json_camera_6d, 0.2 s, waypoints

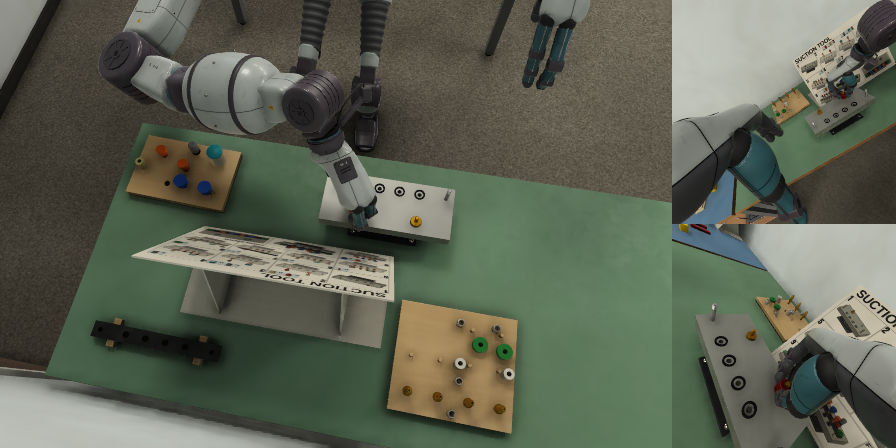R 38 -35 952, 3 37 93, 42 84 -34, 11, tips 22 42 152, 34 73 154, 9 75 154. L 347 -310 816, 3 36 93, 19 -92 35, 119, tips 21 14 152, 30 -130 154, 6 -130 154. Base. Camera 1772, -3 -36 -93
{"right": {"position": [0.038, -0.035, 0.952], "rotation": [0.906, -0.403, 0.127, 0.422, 0.839, -0.344], "gripper": 0.011, "thumb": [0.022, 0.042, 0.152], "index": [0.034, 0.073, 0.154], "middle": [0.009, 0.075, 0.154]}, "left": {"position": [0.347, -0.310, 0.816], "rotation": [-0.981, -0.166, 0.098, 0.190, -0.919, 0.346], "gripper": 0.119, "thumb": [0.021, 0.014, 0.152], "index": [0.030, -0.130, 0.154], "middle": [0.006, -0.130, 0.154]}, "base": [0.000, 0.000, 0.000]}

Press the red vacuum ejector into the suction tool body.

{"right": {"position": [0.038, -0.034, 0.952], "rotation": [0.906, -0.404, 0.125, 0.422, 0.841, -0.338], "gripper": 0.000, "thumb": [0.024, 0.072, 0.141], "index": [0.031, 0.058, 0.148], "middle": [0.008, 0.058, 0.146]}, "left": {"position": [0.348, -0.308, 0.816], "rotation": [-0.981, -0.166, 0.097, 0.190, -0.919, 0.346], "gripper": 0.119, "thumb": [0.021, 0.014, 0.152], "index": [0.030, -0.130, 0.154], "middle": [0.006, -0.130, 0.154]}, "base": [0.000, 0.000, 0.000]}
